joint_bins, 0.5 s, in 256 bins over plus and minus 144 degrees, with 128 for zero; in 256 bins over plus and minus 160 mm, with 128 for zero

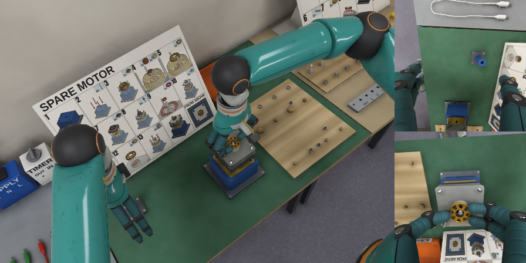R joints 132 49 -78 88 107 -96 -7, 523 -48 137, 0 -1 -100, 24 97 -1, 26, tips 0 -23 129, 12 19 130, -12 20 131. L joints 132 64 -82 74 -73 101 25, 596 225 172, 0 0 -100, 97 -25 0, 126, tips 0 76 146, 12 -74 147, -12 -74 147. Torso joints 356. Base. Camera 277 262 778, 44 -36 -82, -75 -65 -11

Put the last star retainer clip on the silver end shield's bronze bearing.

128 128 128 128 128 128 128 50 128 126 129 128 130 129 128 130 129 128 128 128 128 128 128 128 254 128 128 128 128 128 128 128 128 128 128 128 128 128
